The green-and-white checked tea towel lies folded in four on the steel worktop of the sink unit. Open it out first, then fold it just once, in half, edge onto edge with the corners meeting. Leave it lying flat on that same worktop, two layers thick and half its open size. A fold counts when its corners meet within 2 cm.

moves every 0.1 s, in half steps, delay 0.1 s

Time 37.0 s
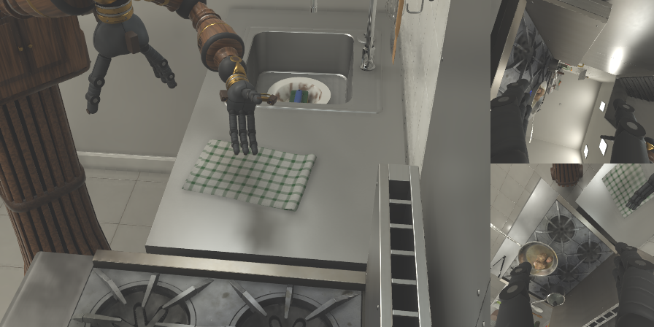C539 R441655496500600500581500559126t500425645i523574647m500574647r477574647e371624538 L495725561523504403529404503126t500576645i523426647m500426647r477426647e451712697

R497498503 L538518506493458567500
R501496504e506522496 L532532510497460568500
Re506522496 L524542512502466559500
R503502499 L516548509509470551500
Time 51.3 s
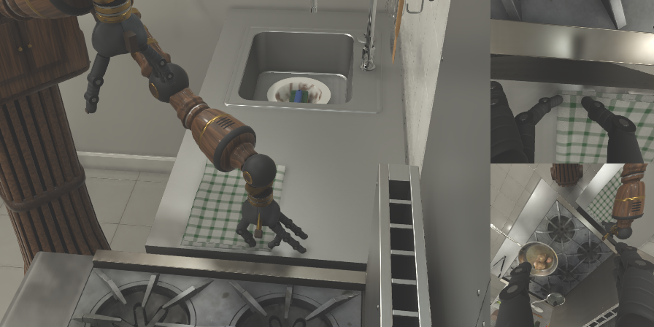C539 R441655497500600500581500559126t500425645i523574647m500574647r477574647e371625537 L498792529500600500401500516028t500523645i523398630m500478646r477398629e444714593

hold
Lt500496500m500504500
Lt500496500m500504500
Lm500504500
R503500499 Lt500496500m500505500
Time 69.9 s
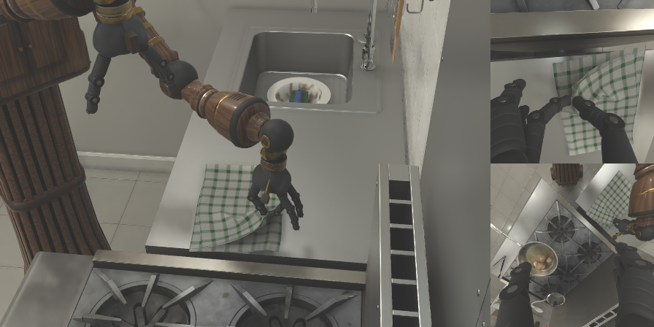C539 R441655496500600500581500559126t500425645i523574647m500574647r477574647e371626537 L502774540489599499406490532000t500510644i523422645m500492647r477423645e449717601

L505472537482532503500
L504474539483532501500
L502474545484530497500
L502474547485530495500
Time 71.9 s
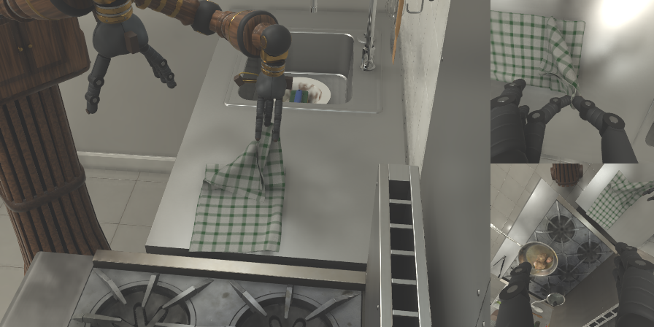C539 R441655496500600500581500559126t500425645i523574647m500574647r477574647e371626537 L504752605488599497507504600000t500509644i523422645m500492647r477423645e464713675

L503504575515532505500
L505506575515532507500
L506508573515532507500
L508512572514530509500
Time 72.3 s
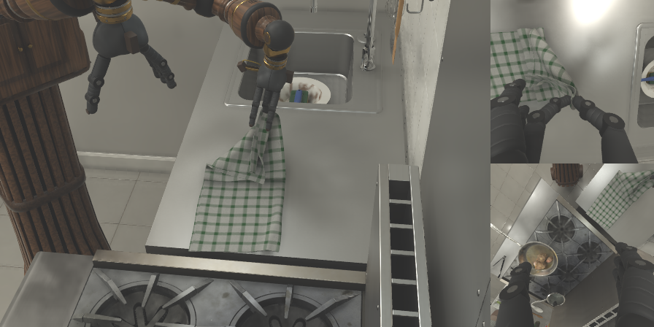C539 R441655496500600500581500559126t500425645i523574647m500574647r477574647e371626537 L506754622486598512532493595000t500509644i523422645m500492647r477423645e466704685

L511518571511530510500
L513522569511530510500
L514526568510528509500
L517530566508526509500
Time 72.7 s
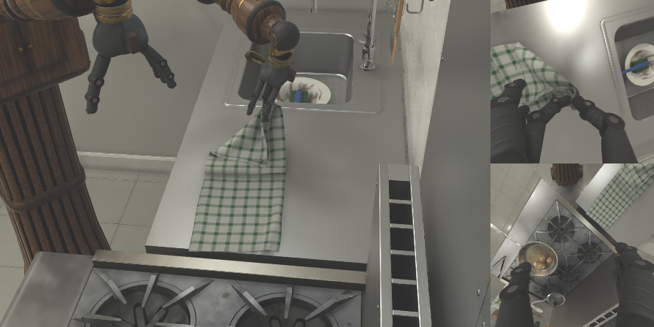C539 R441655496500600500581500559126t500425645i523574647m500574647r477574647e371626537 L508758638483596524554489584000t500510644i523422645m500492647r477423645e466697691

L517534566506524508500
L517536564506522508500
L520534563504522508500
L518536561502520507500
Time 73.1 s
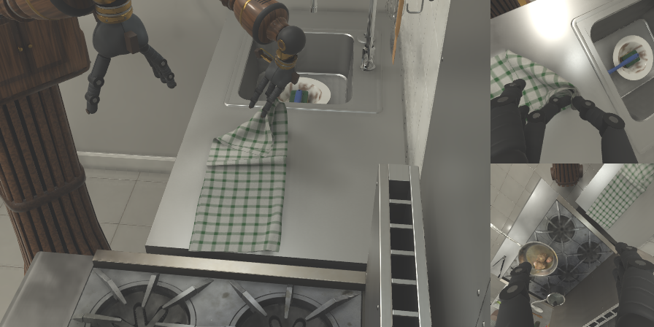C539 R441655496500600500581500559126t500425645i523574647m500574647r477574647e371626537 L512766652481593531569490572000t500510644i523422645m500492647r477423645e465694694

L518536556501518504500
L518534550499516504500
L516530543498516506500
L514528536496514505500
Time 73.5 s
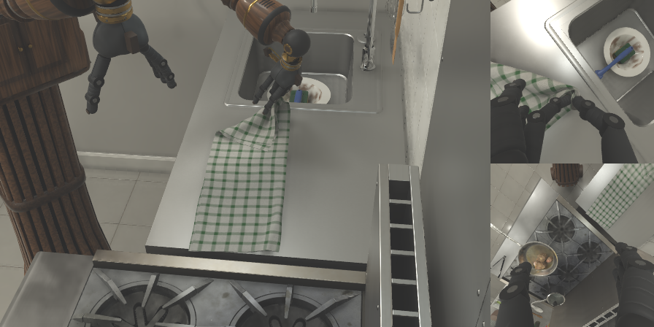C539 R441655496500600500581500559126t500425645i523574647m500574647r477574647e371626537 L516774664481592534578493562000t500510644i523422645m500492647r477423645e464693697

L514528534495512503500
L514526534496510501500
L512528533496508501500
L515528532494506500500
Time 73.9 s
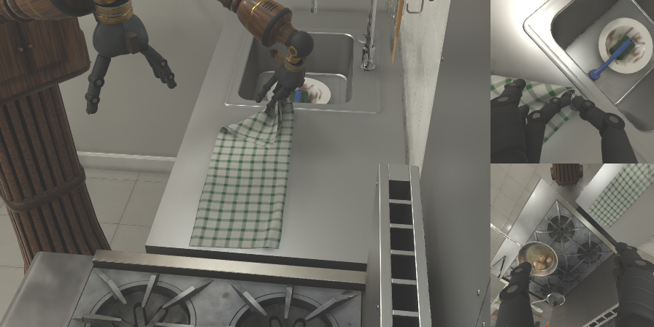C539 R441655496500600500581500559126t500425645i523574647m500574647r477574647e371626537 L519780672482593532583498555000t500510644i523422645m500492647r477423645e463695697

L516530530494504498500
L515530532494504498500
L513528531494504498500
L512526529497502497500
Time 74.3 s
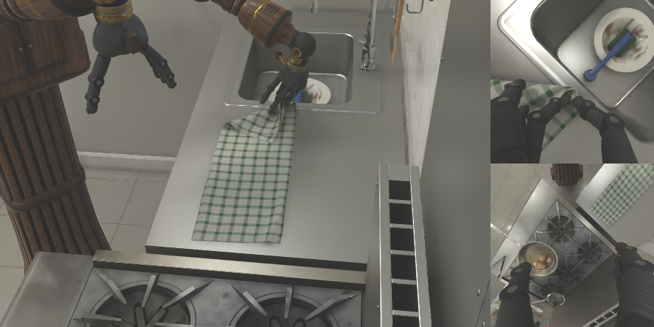C539 R441655496500600500581500559126t500425645i523574647m500574647r477574647e371626537 L523787679483595528585500552000t500510644i523422645m500492647r477423645e462698697

L507518517499502497500
L503506505
hold
hold
hold
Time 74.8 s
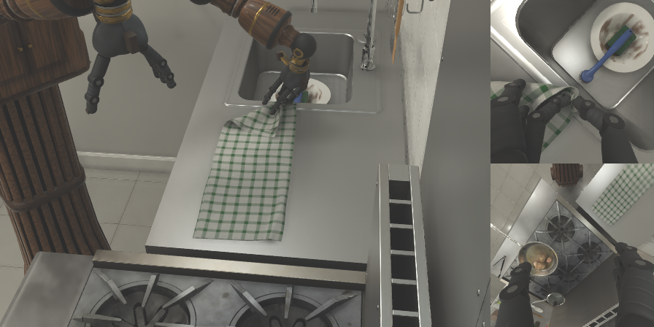C539 R441655496500600500581500559126t500425645i523574647m500574647r477574647e371626537 L524790682484595527586500551000t500510644i523422645m500492647r477423645e461700696

Lm500521489
Lt500494497i500495497m500514492r500494497
L499500502t500505499i500486492m500499497r500486493
Lt500513501i500482489m500488499r500481489
Lt500514501i500483489m500485500
Lt500512501i500488491m500486501r500487490
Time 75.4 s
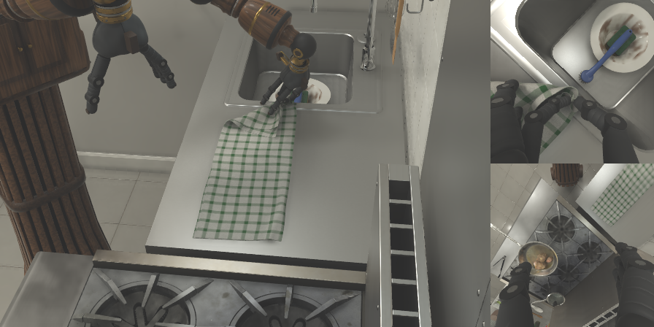C539 R441655496500600500581500559126t500425645i523574647m500574647r477574647e371626537 L524790682484595527586499551005t500513644i523411639m500490645r477411639e461700696

Lt500506501i500492493m500493501
Li500495496r500494495
L500496500
L501474498503500503500
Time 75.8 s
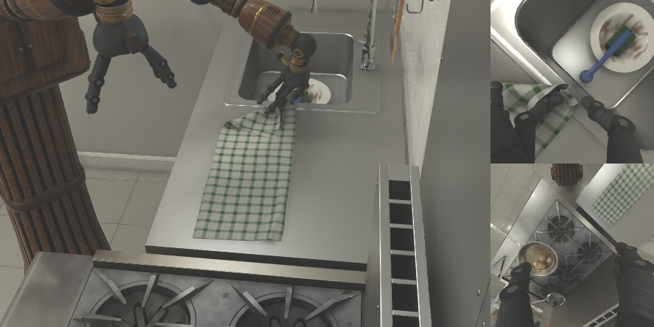C539 R441655496500600500581500559126t500425645i523574647m500574647r477574647e371626537 L524790682484595527586499551028t500524645i523398630m500478647r477399630e461700696

L500448494506498506500
L495436475503500509500
L488438452499504510500
L483442434493506510500
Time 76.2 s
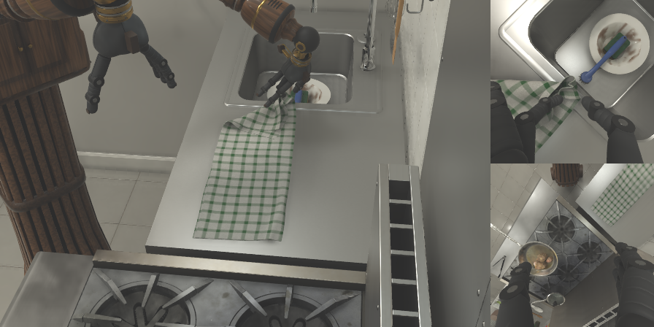C539 R441655496500600500581500559126t500425645i523574647m500574647r477574647e371626537 L524781680481594529586502551029t500524645i523397629m500478647r477397629e463694697

L483448427489506509500
L489466450492504506500
hold
hold
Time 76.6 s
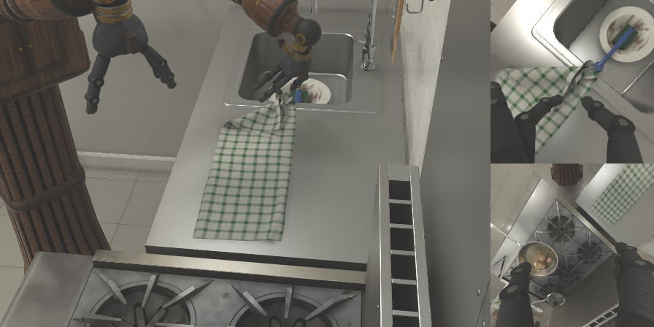C539 R441655496500600500581500559126t500425645i523574647m500574647r477574647e371626537 L521770666477594525588509547029t500524645i523397629m500478647r477397629e466690696

hold
hold
L496500492501484496500
L492504485500470494500
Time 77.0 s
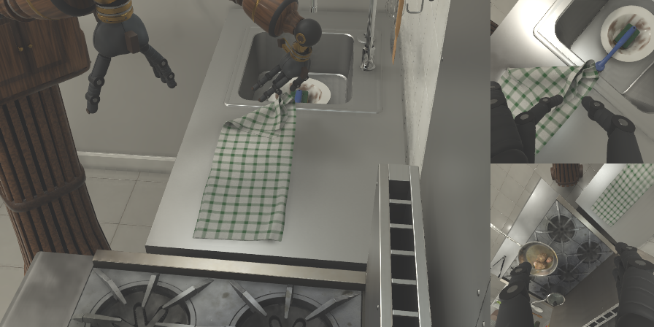C539 R441655497500600500581500559126t500425645i523574647m500574647r477574647e371626537 L521771666476594525588510547029t500524645i523397629m500478647r477397629e466690696

L493504483500464494500
L492504485500464494500
L492506485500464494500
L492506485502464494500
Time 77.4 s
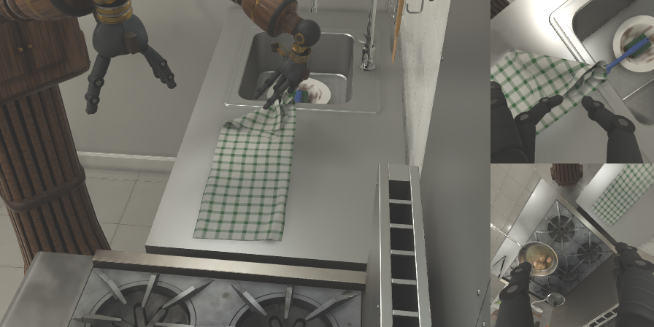C539 R441655496500600500581500559126t500425645i523574647m500574647r477574647e371626537 L519771662475595519573506568029t500524645i523397629m500478647r477397629e466690696

L492504485501464496500
L492504485499464496500
L492504485501464496500
L492504485501464496500
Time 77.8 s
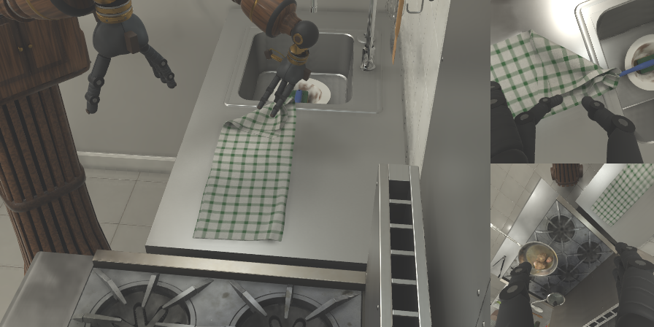C539 R441655496500600500581500559126t500425645i523574647m500574647r477574647e371626537 L518773659474596513551503586029t500524645i523397629m500478647r477397629e466689697

L491506482501464496500
L493506483501466498500
L492506485501466498500
L492504485501466496500
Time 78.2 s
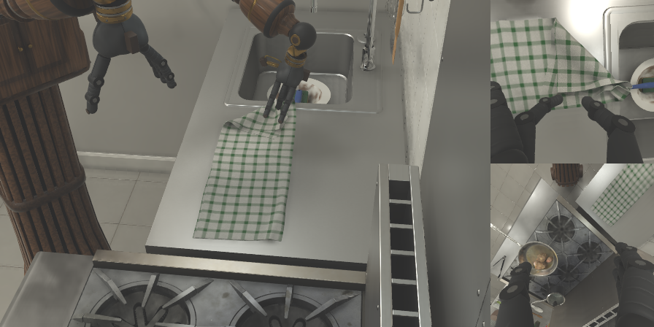C539 R441655496500600500581500559126t500425645i523574647m500574647r477574647e371626537 L516774655474596507526500596029t500524645i523397629m500478647r477397629e465689697

L490504484501468496500
L490504484501468498500
L494504486503470499500
L494506487503470499500
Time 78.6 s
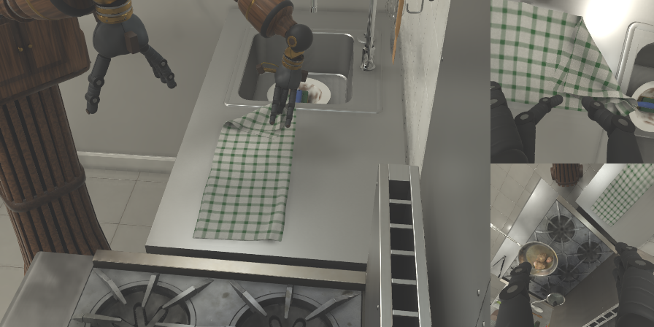C539 R441655496500600500581500559126t500425645i523574647m500574647r477574647e371626537 L514775651475597501501499600029t500524645i523397629m500478647r477397629e465686698

L494506487503472497500
L495508490501472496500
L493522489497470495500
L493534489496470494500
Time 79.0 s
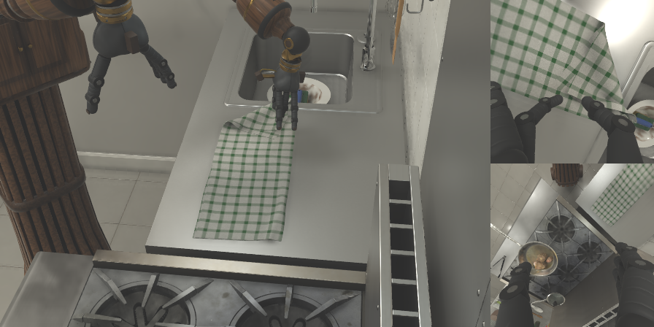C539 R441655496500600500581500559126t500425645i523574647m500574647r477574647e371626537 L513777648477597498478497598029t500524645i523397629m500478647r477397629e465686699

L494524492497480497500
hold
L500500500
hold
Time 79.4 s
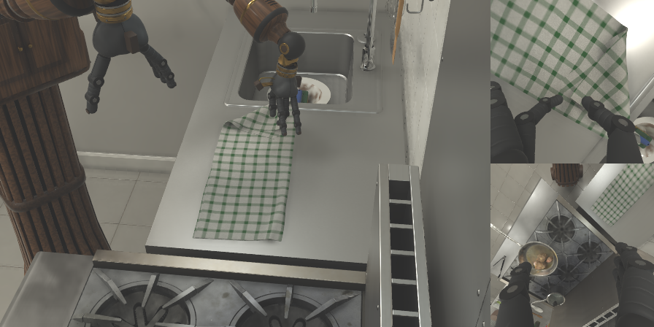C539 R441655496500600500581500559126t500425645i523574647m500574647r477574647e371626537 L512782647480598493464500593029t500524645i523397629m500478647r477397629e464688700

L500500500500504500500
L501506503501516498500
L501510504499530496500
L502512507499536496500
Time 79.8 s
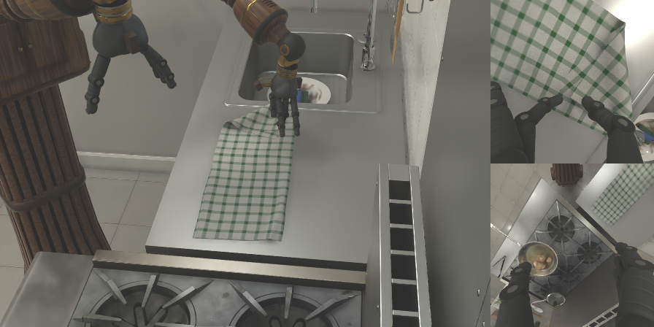C539 R441655496500600500581500559126t500425645i523574647m500574647r477574647e371626537 L512783647481598495472500596029t500524645i523397629m500478647r477397629e463690699

L502514507501538496500
L503512505501538496500
L501512504501536496500
L501514504501530496500
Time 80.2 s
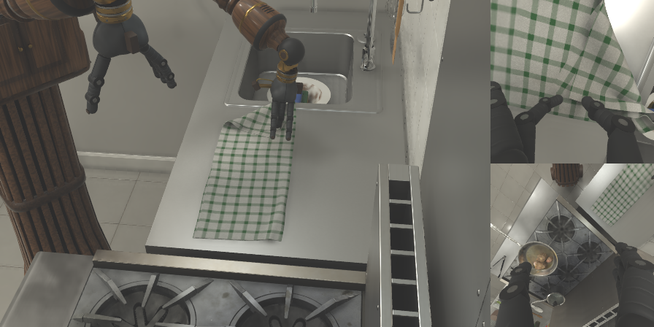C539 R441655496500600500581500559126t500425645i523574647m500574647r477574647e371626537 L513786648483598500501500600029t500524645i523397629m500478647r477397629e461695698

L501518503501524496500
L501520503501514498500
L499520502
L500512500
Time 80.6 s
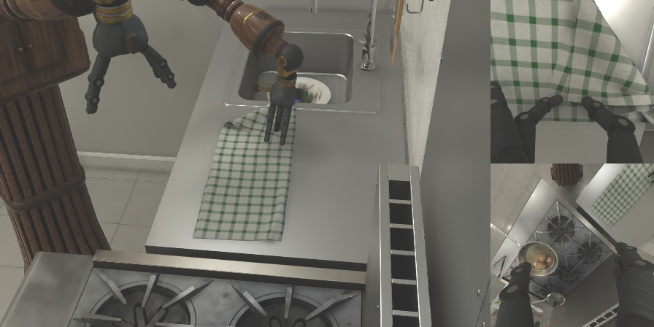C539 R441655496500600500581500559126t500425645i523574647m500574647r477574647e371626537 L513790649484599503516499599029t500524645i523397629m500478647r477397629e460701697

hold
hold
hold
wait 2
L497502501
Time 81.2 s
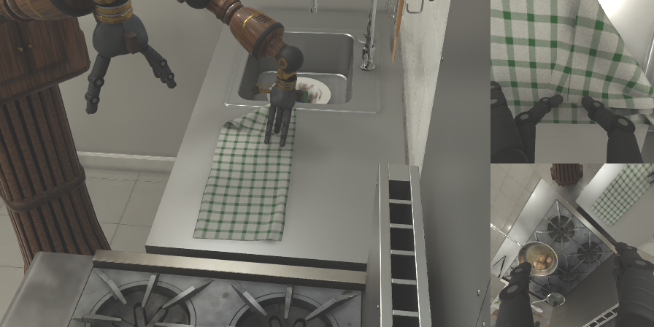C539 R441655496500600500581500559126t500425645i523574647m500574647r477574647e371626537 L513791649484599503516499599029t500524645i523397629m500478647r477397629e459703696

L497504501
L498504499
hold
hold
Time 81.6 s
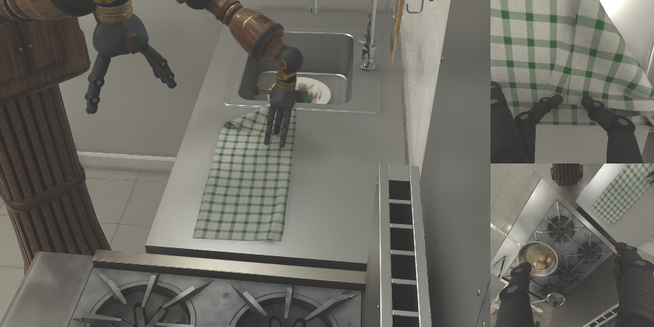C539 R441655496500600500581500559126t500425645i523574647m500574647r477574647e371626537 L513792649484599503516499599029t500524645i523397629m500478647r477397629e459703696

L499500504t500495500m500505500
L499500508t500494500
L501500509m500506500
L502500507t500494500m500506500
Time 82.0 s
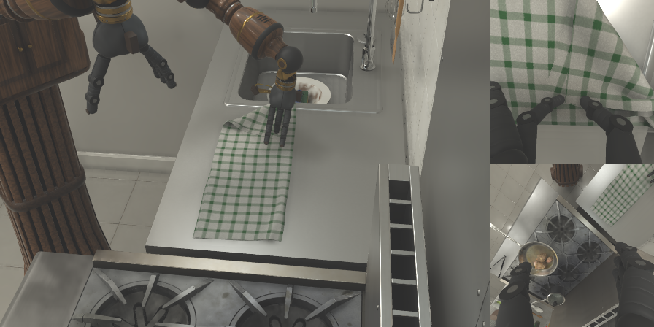C539 R441655496500600500581500559126t500425645i523574647m500574647r477574647e371626537 L513792650485599503516499599021t500520645i523397629m500481647r477397629e459703697

L500500506t500494500m500506500
L500502506t500494500m500506500
L501502504t500494500m500506500
L501502504t500494500m500507500
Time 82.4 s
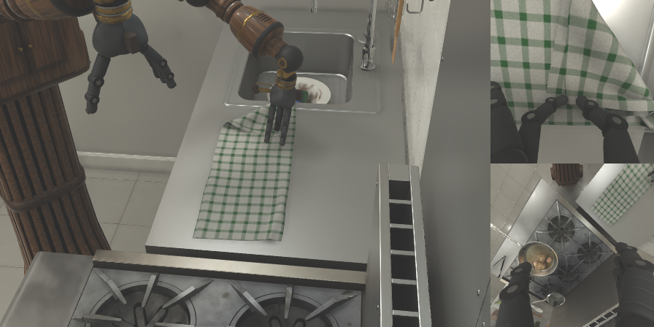C539 R441655496500600500581500559126t500425645i523574647m500574647r477574647e371626537 L513792651484599503516499599010t500515645i523397629m500486647r477397629e459702697

L500502506t500494500m500507499
Lt500494500m500506499
Lt500493499m500503498
Lt500495498m500509497
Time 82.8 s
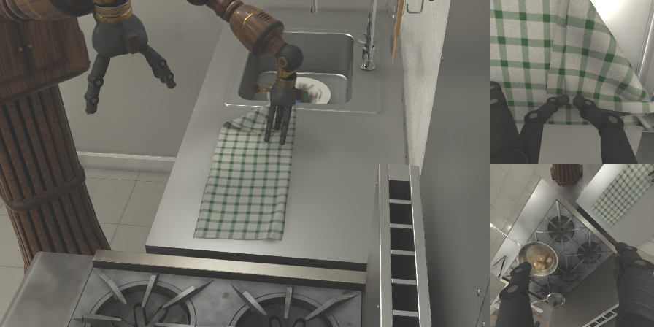C539 R441655496500600500581500559126t500425645i523574647m500574647r477574647e371626537 L513792652485599503516499599005t500510646i523397629m500487649r477397629e459701697

Lt500491496i500503502m500517493r500504504
Lt500487493i500506505m500525489r500506505
Lt500487493i500506505m500525488r500506505
Li500506505r500506505
Li500506505r500506505
